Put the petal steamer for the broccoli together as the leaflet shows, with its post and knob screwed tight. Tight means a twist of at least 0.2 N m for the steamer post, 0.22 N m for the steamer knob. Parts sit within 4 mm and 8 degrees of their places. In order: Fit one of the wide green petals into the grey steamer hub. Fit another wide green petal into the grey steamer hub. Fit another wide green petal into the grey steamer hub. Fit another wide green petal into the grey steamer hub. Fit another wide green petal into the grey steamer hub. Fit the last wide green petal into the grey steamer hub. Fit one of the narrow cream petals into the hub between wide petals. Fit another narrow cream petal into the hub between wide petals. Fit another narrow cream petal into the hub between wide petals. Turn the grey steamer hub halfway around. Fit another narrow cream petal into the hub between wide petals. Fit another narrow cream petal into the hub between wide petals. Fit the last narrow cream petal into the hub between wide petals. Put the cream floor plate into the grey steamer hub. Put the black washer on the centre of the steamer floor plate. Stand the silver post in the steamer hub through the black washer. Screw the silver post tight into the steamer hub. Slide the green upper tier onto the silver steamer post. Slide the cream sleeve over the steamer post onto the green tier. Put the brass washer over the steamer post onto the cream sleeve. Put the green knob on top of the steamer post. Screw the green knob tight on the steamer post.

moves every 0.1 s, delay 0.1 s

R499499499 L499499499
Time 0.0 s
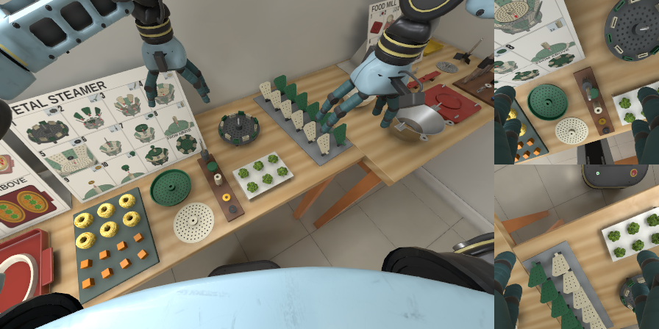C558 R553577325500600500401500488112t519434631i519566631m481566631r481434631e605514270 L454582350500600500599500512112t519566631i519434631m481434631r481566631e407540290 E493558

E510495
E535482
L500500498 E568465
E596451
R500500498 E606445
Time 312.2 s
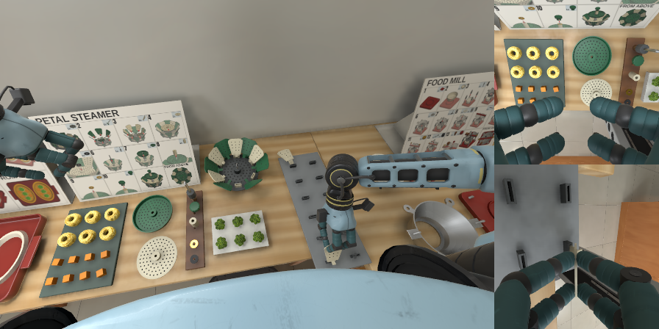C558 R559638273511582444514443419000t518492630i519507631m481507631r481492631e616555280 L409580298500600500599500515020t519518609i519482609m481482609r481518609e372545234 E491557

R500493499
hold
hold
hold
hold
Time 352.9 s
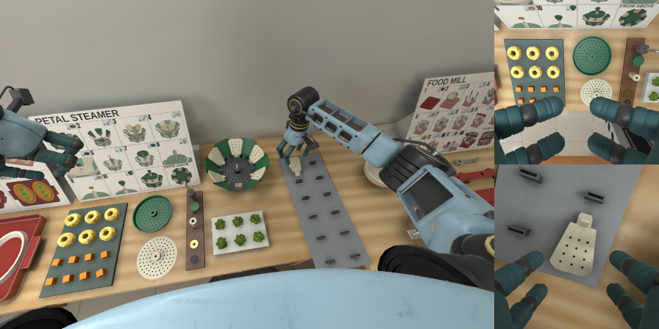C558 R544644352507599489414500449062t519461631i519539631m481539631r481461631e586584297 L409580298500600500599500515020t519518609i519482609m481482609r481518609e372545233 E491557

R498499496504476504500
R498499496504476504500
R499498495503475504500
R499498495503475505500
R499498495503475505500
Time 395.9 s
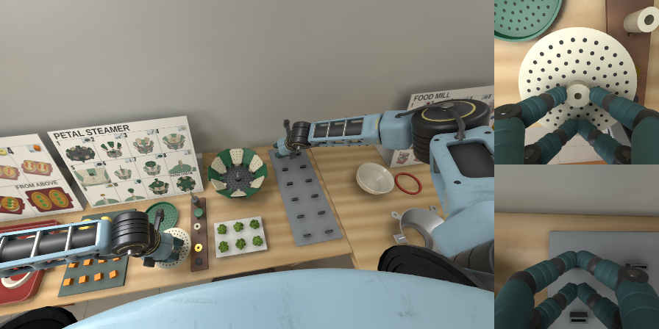C557 R536659369493591542598500518000t518495631i519506632m481506631r481495631e586562305 L441654272500600497600500502018t519519631i519484631m481495631r481507631e376567247 E491557

L535485521e520507539
L535485521
L533486521
L533487521
L532488522
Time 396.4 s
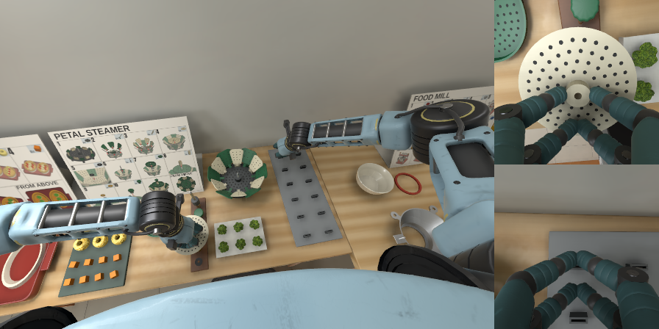C557 R539657366492591542598500519000t518495631i519506632m481506631r481495631e589561303 L458647279500600496600500502018t519519631i519484631m481495631r481507631e387569259 E491557

L534489523
L535490525
L535491528
L533493530
L530495531
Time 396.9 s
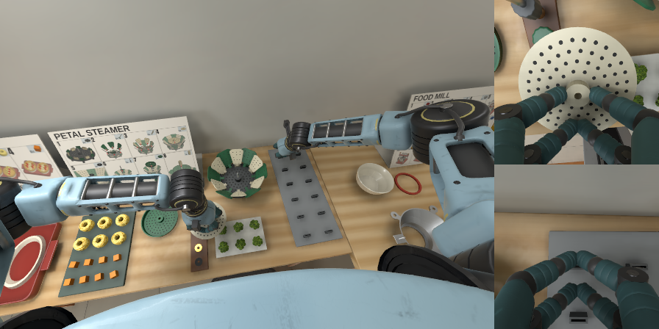C557 R539657366492591542598500519000t518495631i519506632m481506631r481495631e589561303 L472643289500600496600500502018t519519631i519484631m481495631r481507631e398571272 E491557

L528496531
L526497532501501499500
L525496533
L523496535
L521496537
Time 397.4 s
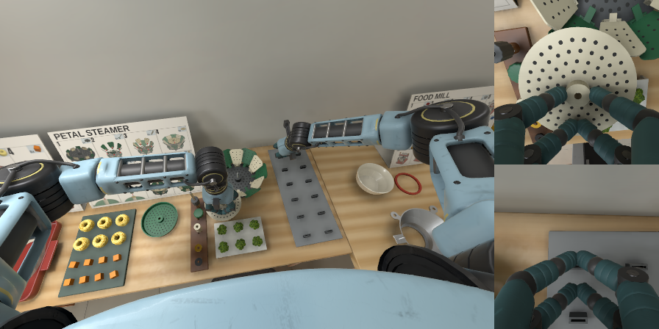C557 R535665369492591542598500519000t518495631i519506632m481506631r481495631e586568307 L480649305500600496600500502018t519519631i519484631m481495631r481507631e408580283 E491557

L518496539
L514498540
L511500541
L509502541
L509505541
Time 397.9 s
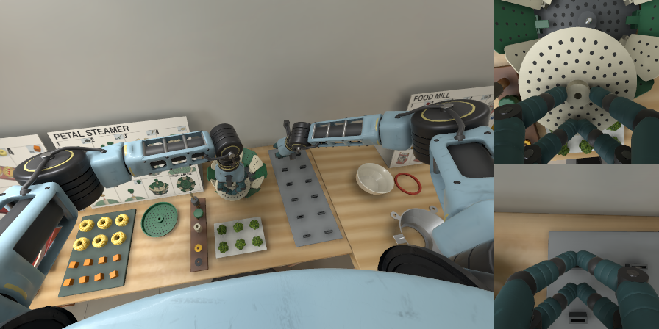C557 R535665369492591542598500519000t518495631i519506632m481506631r481495631e586568306 L487648322500600496600500502018t519519631i519484631m481495631r481507631e419579288 E491557

L509508538
L507513530
L504517520
L501518511
L499516505
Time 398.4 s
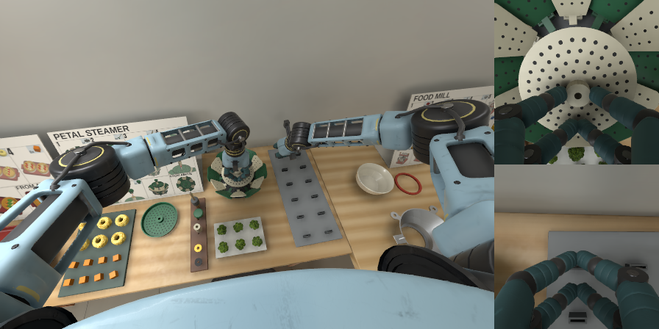C557 R535665369492591542598500519000t518495631i519506632m481506631r481495631e586568306 L490653335500600496600500502018t519519631i519484631m481495631r481507631e430579291 E491557

hold
hold
L499501499
hold
hold
hold
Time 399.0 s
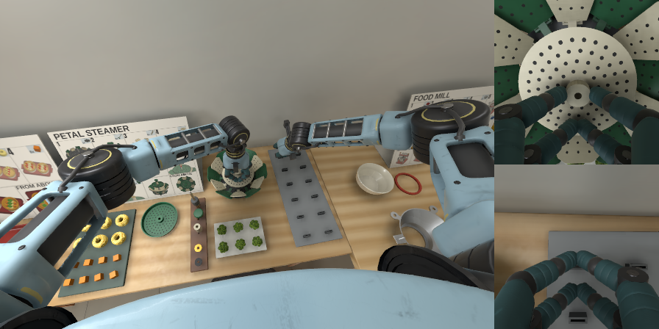C557 R535665369492591542598500519000t518495631i519506632m481506631r481495631e586568306 L490656336500600497600500502018t519519631i519484631m481495631r481507631e433581290 E491557

hold
hold
L498499498
hold
hold
Lt500492497i500511497
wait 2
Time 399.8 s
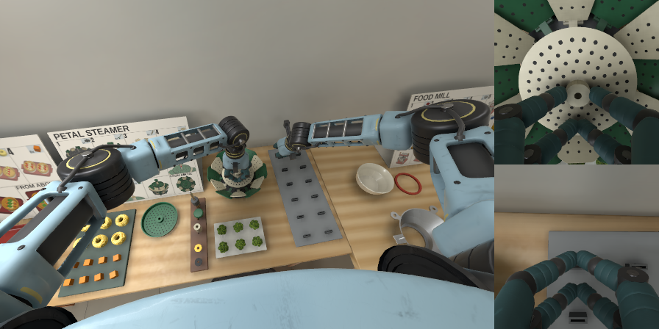C557 R535665369492591542598500519000t518495631i519506632m481506631r481495631e586568306 L490656336500600497600500502018t519518630i519484631m481495631r481507631e432581290 E491557

L498501500
L497502501
L497503501
L497502500
hold
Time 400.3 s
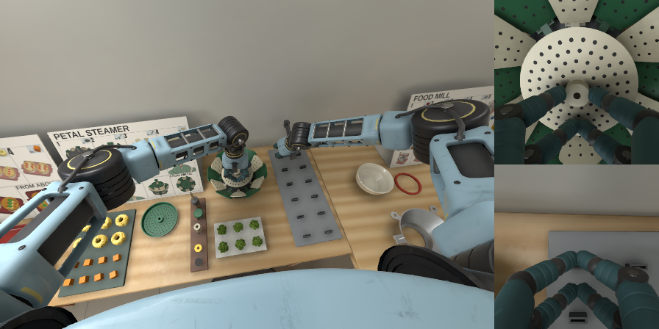C557 R535665369492591542598500519000t518495631i519506632m481506631r481495631e586568306 L489657337500600497600500502018t519518630i519483632m481495631r481507631e433581290 E491557

L498500499
hold
Lt500494498i500513495
hold
hold
L500499500
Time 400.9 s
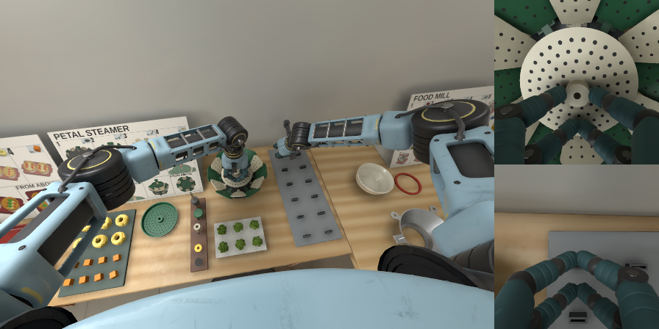C557 R535665369492591542598500519000t518495631i519506632m481506631r481495631e586568306 L489658337500600497600500502018t519518630i519484632m481495631r481507631e432581290 E491557

L500499501
hold
hold
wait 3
L500499499
hold
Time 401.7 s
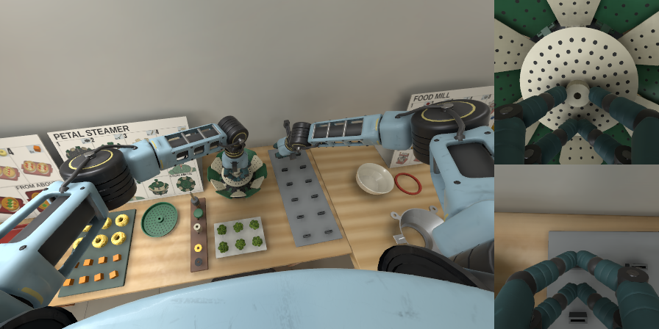C557 R535665369492591542598500519000t518495631i519506632m481506631r481495631e586568306 L489658337500600497600500502018t519518630i519484631m481495631r481507631e433581290 E491557

hold
hold
hold
L499499498500500503500
L500499498500500505500
L500499498500500505500
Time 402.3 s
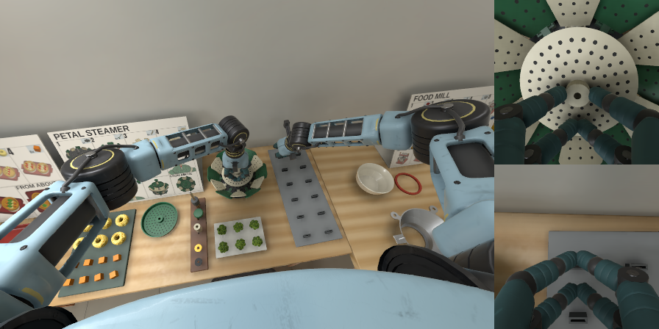C557 R535665369492591542598500519000t518495631i519506632m481506631r481495631e586568306 L489658337499600497600501502018t519518630i519484631m481495631r481507631e434581290 E491557

hold
hold
hold
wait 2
L499500498
L500501498
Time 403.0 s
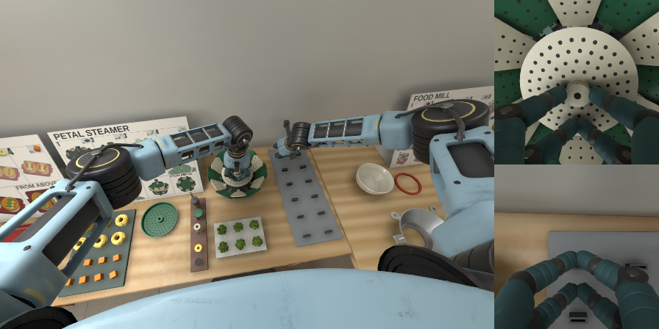C557 R535665369492591542598500519000t518495631i519506632m481506631r481495631e586568306 L489658337495600497600505502018t519518630i519484631m481495631r481507631e436581291 E491557

L500502497
L499502498
L499502498
L499502498
L499502498
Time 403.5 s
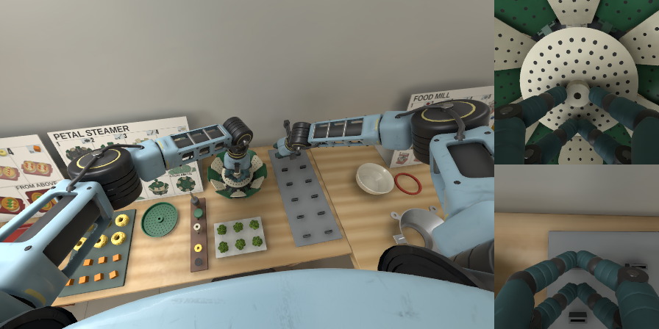C557 R535665369492591542598500519000t518495631i519506632m481506631r481495631e586568306 L489659337495600497600505502018t519518630i519484631m481495631r481507631e436581291 E491557

hold
hold
hold
hold
L499501498
L500502499
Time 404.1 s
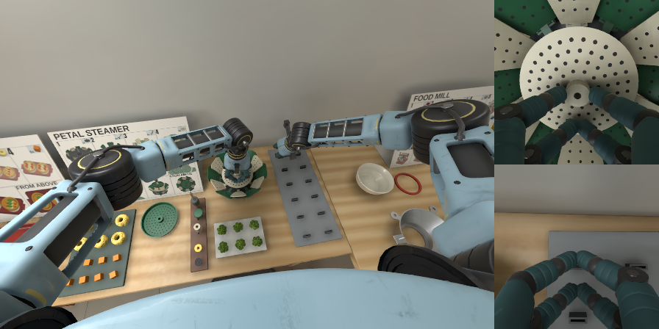C557 R535665369492591542598500519000t518495631i519506632m481506631r481495631e586568306 L489659337495600497600505502018t519518630i519484631m481495631r481507631e436581290 E491557

L500504499
L500505499
L500506499
L500506499
L499506499
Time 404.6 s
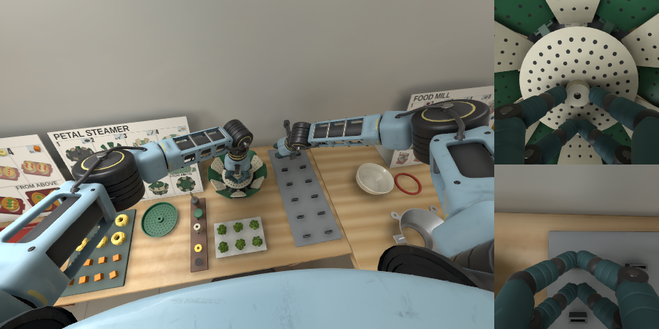C557 R535665369492591542598500519000t518495631i519506632m481506631r481495631e586568306 L490661337495600496600505502018t519518630i519484631m481495631r481507631e438583290 E491557

L499506499
L499506499
L499506499
L499506499
L499505499
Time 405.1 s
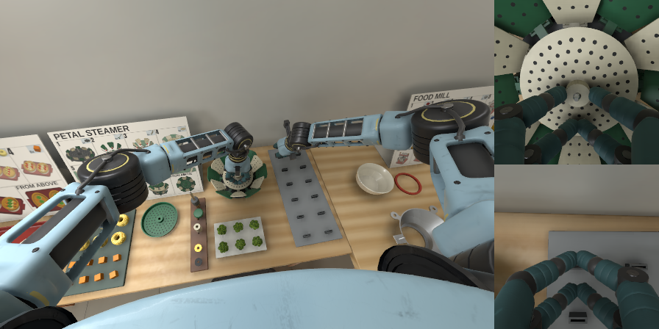C557 R535665369492591542598500519000t518495631i519506632m481506631r481495631e586568306 L490664337495600496600505502018t519518630i519484631m481495631r481507631e439584290 E491557

L499503499
L499502499
L499501499
L499501499
hold
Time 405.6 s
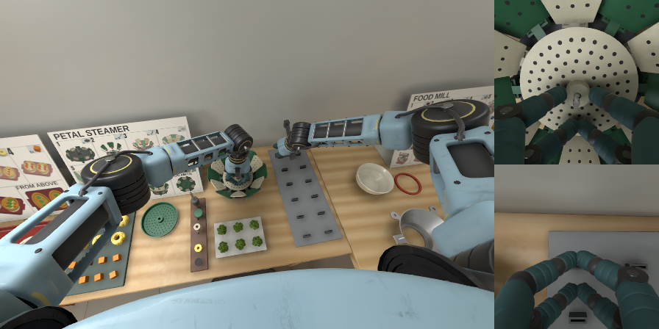C557 R535665369492591542598500519000t518495631i519506632m481506631r481495631e586568306 L490666337495600496600505502018t519518630i519484631m481495631r481507631e440584289 E491557

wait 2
Lt500497500i500507498m500506498r500495498
Lt500499500i500499500m500499500r500499500
Lt500502500i500498500m500498500r500502500
Lt500504500i500496500m500496500r500504500
Lt500511500i500491500m500485500r500515500
Lt500513500i500492499m500482500r500516500
Lt500512500i500495499
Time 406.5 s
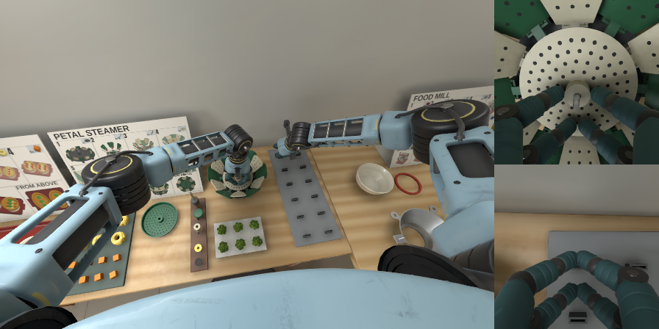C557 R535665369492591542598500519000t518495631i519506632m481506631r481495631e586568306 L490666338495600497600505502027t519522631i519480632m481491631r481512631e440584289 E491557

Lt500509500
L499497498
L500491498
L500483498t500499501
L500474497t500493501
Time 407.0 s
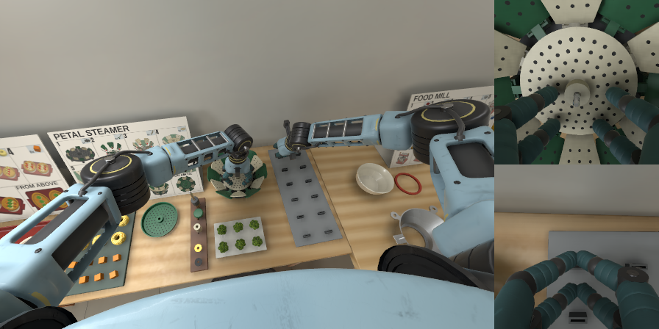C557 R535665369492591542598500519000t518495631i519506632m481506631r481495631e586568306 L490665337495600497600505502045t519535631i519475631m481475631r481525631e439584289 E491557

L497469491t500490500
L493467481
L489471469
L487478459t500498500
L485488451
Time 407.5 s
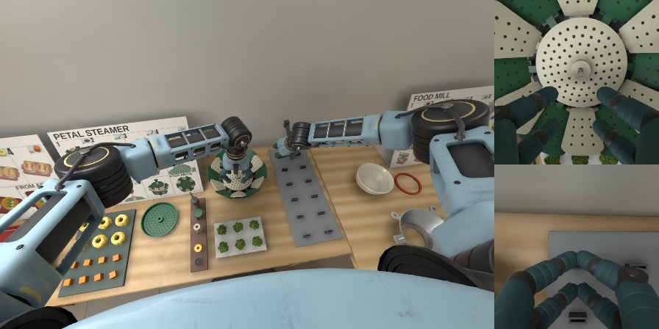C557 R535665369492591542598500519000t518495631i519506632m481506631r481495631e586568306 L488653331496600498600504502035t519526631i519475631m481475631r481525631e427579290 E491557

L484495447499499499500
L482500446
L479501447
L476502448499500499500
L474503449
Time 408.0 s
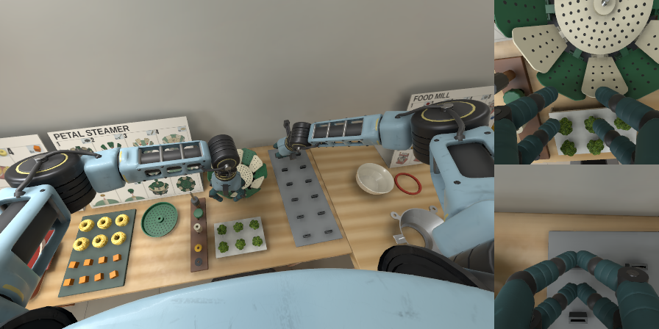C557 R535665369492591542598500519000t518495631i519506632m481506631r481495631e586568306 L482651313497600498600503503034t519525631i519475631m481475631r481525631e415579286 E491557

L475504450499500499500
L476504451
L477506450499500499500
L477509451
L477513451
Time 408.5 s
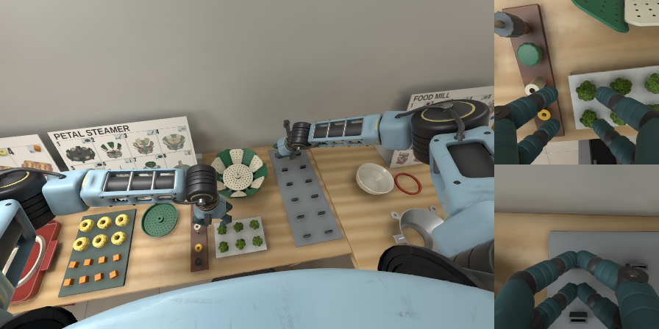C557 R535665369492591542598500519000t518495631i519506632m481506631r481495631e586568307 L473652294498600498600502503034t519525631i519475631m481475631r481525631e401580278 E491557

L478516451500500499500
L479519451
L481520451
L484521454
L487522460
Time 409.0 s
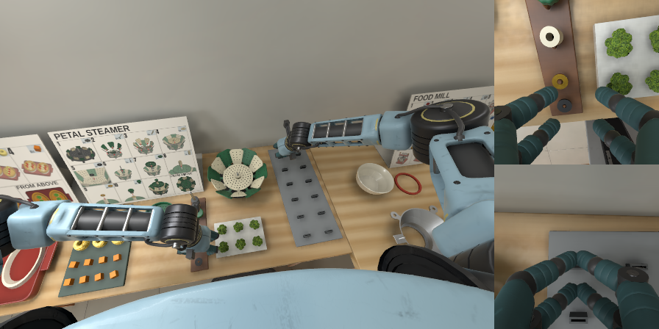C557 R535665369492591542598500519000t518495631i519506632m481506631r481495631e586568307 L464659274500600499600500503034t519525631i519475631m481475631r481525631e391582267 E491557

L491521469
L495519479
L498514487
L499509493
hold
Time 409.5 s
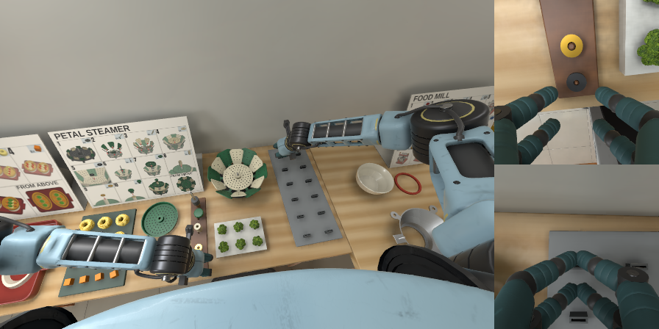C557 R539657367492591542598500519000t518495631i519506632m481506631r481495631e589561304 L463660260500600498600501502034t519525631i519475631m481475631r481525631e392579259 E491557

hold
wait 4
L501500500
hold
hold
hold
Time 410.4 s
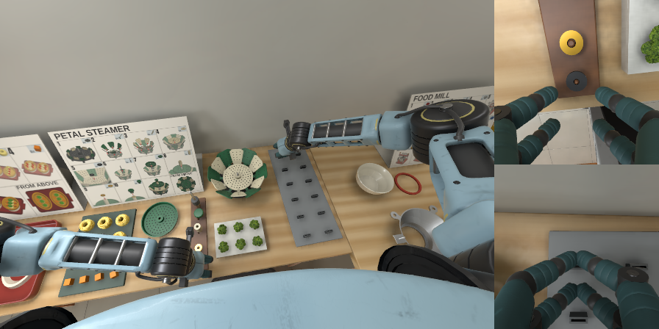C557 R539657366492591542598500519000t518495631i519506632m481506631r481495631e589561303 L463661259500600498600500502034t519525631i519475631m481475631r481525631e392579258 E491557

L500501501m500501500r500499500
L500504501t500496499i500506499m500507498r500493498
L500508502t500499500i500500501m500501500r500499500
L499510501t500497499i500505499m500506499r500495499
L499512501t500500501i500499501m500498501r500502501
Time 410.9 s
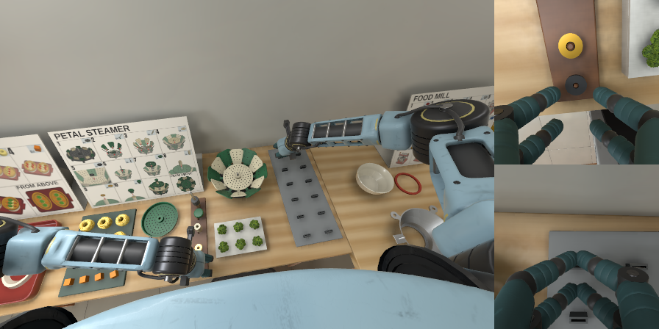C557 R539657366492591542598500519000t518495631i519506632m481506631r481495631e589561304 L463662260500600498600500502030t519523631i519477631m481478631r481522630e392580259 E491557

L499512500
L500510500
L500507500m500498500e503501504
L500504500
hold
